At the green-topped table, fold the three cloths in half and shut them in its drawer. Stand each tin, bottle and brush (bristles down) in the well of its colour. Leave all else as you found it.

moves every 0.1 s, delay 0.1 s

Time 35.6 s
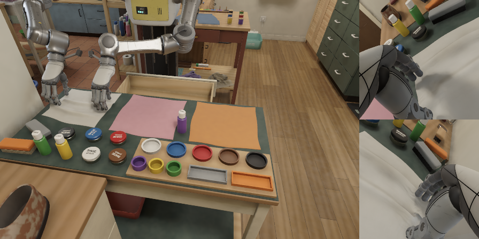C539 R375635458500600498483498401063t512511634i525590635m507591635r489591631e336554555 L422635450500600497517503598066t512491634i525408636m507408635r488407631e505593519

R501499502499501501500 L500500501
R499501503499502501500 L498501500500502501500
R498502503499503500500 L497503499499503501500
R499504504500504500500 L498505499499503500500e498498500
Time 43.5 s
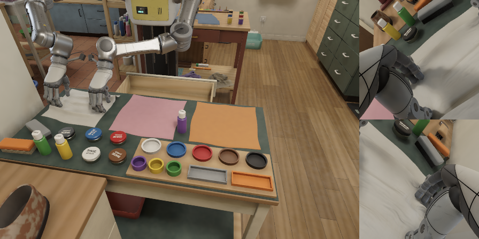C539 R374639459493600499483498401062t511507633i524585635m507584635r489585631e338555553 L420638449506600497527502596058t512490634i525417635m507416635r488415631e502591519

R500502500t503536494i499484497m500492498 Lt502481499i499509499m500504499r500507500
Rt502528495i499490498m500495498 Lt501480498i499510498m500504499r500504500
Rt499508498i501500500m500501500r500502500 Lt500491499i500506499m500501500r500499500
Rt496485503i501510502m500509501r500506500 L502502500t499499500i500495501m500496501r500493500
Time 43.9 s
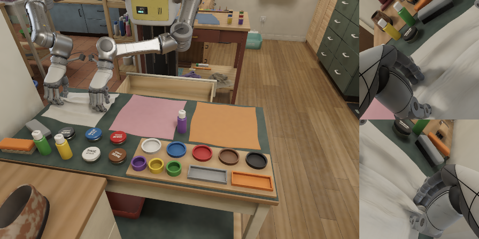C539 R374639459493600500483499401018t517539630i524571633m507575633r489579632e338555552 L420639449506600496527502596044t513481634i524422635m507419634r488422631e502591519

Rt495475504i501516502m500513502r500509500 Lt499506500i501488501m500493501r500491500
Rt496479503i501517502 Lt499507500i501487501r500493500
Rt497481502i501515502 Lt499508500i501487501m500496500
Rt497484501i501510501 Lt499507500i501488500
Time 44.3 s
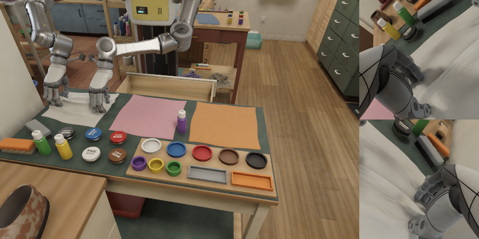C539 R374639459493600499483498401045t514524633i525583635m507586635r489587632e338555552 L420639449506600497527502596050t513482634i524419635m507414635r488413631e502591519

Rt497484500i500508500 Li501489500
Rt498487500 Li500490500
Rt498489500i500503500 Lt499503501
Rt498487500i500503500m500502500r500503500 Lt499505500i500495500m500498500r500497500
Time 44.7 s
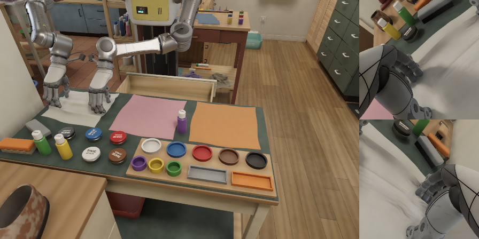C539 R374639459493600500483499401060t513514634i525592636m507588635r489588632e338555552 L420639448506600497527502596060t512487633i525409635m507412635r488412631e502591519

R500502501t498487500i500503500m500503500 Lt499506500i500494500m500496500r500496500
Rt498488499m500504500r500503500 L502502500t499507500i500500501m500497500
Rt498487499i500506500m500505500r500505500 Lt498511500i500500501m500494500r500495500
Ri500506499r500504500 Lt498511500i500501500
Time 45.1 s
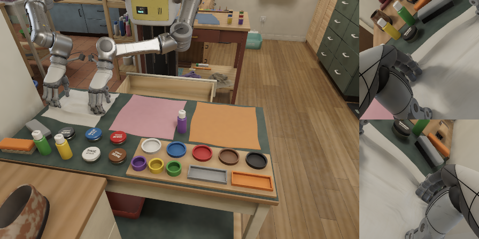C539 R374639459493600500483499401071t511505634i525593636m507591635r489591632e338555552 L420639448506600497527501596065t512488634i525404635m507410635r488409631e502591519

Rt499497500i500503500m500499500r500502500 Lt499508500m500497500
Rt501511501i500497500m500496500r500496500
Rt501522500i500491500m500494499r500493500 Lt500499500i500501500m500501500r500503500
Rt502530499i499486499m500492499 Lt500492500i500503500m500503500r500505500
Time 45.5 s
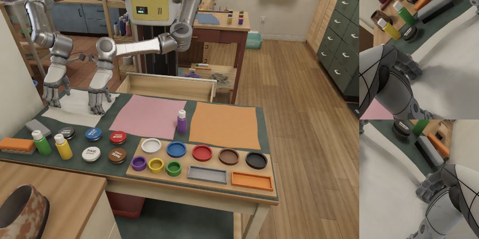C539 R374639459493600499483498401078t510499634i525594635m507592635r489594632e338555553 L420639448506600497527502596073t511494634i525405635m507405635r488405632e502591519

Rt501525499i499488499r500496500 Lt501488499i499506500m500504500
Rt501517499m500496500r500497500 Lt500489500
Rt499506500i500502501m500501501r500501500 L501502499t500494500i500502501m499500500r500499500
R501502498t498495500i501511501m500509501r500507500 Lt499504500i500497500m500496500r500495500
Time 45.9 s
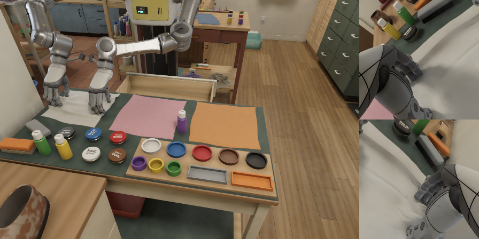C539 R374639459493600500483499401051t513516634i524581634m507584634r489587632e338555552 L420639449506600497527501596063t512487634i524408635m507409635r488410632e502591519

Rt498489500i501515501m500513501r500511500 Lt499507500i500494500m500494500r500493500
Rt498488500i501516500m500511500r500509500 Lt499509500r500494500
Rt498488500i501514500 Lt498510500i501493500
Rt498488499i500510499 Lt498510499m500499500
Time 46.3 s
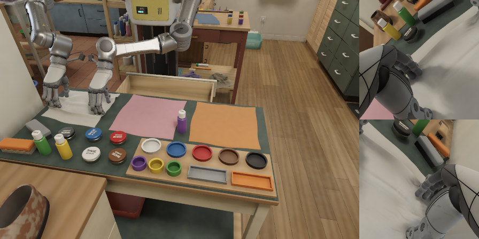C539 R374639458493600500483499401066t512512634i525592636m507596636r489596632e338555552 L420639448506600497527501596069t512489634i524405635m507404635r488403632e502591519

Rt498488499i500502500 Lt498511499
Rt498487499i500498500 Lt498510499i500497500m500499501r500499500
Rt498486498i500499500m500503500r500504500 Lt499509499i500495500m500496501r500497500
Rt498487498i500501500 Lt499509499m500496500
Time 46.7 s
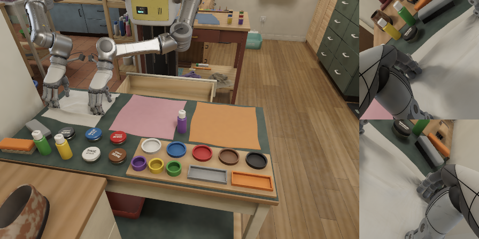C539 R374639458493600500483499401078t511505634i525600635m507598635r489598632e338555552 L420639448506600496527502596079t511497634i525401636m507402635r488402632e502591519

Rm500503500 Lm500495500
R500501501t500503500 Li500501500m500495500
Rt501506501i500498500m499500500 Lt500495501m500501500r500502500
Rt501510502i499496500m500498500r500496500 Lt501488502i500504501m500503500r500505500
